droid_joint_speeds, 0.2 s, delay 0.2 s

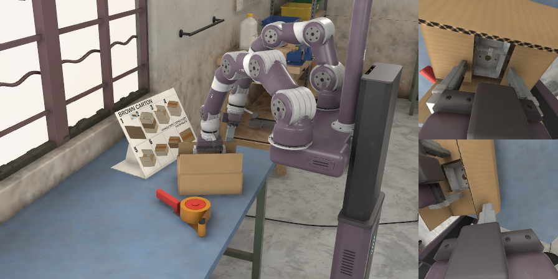R joints 6 20 68 67 33 26 -69, 433 -177 939, 7 24 -97, 54 -82 -16, 0. L joints -31 56 33 61 -1 29 -25, 452 -43 880, 0 0 -100, -83 -55 0, 94. Torso joints 844. Base. Camera -334 1470 1718, 42 -82 -39, -88 -47 2

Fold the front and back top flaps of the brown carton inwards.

[-0.04, 0.23, 0.12, -0.23, 0.18, -0.10, -0.16, 1.00, 0.00, 0.00, 0.00, 0.00, 0.00, 0.00, 0.00, 0.00, 0.000, 0.000, 0.000, 0.00]
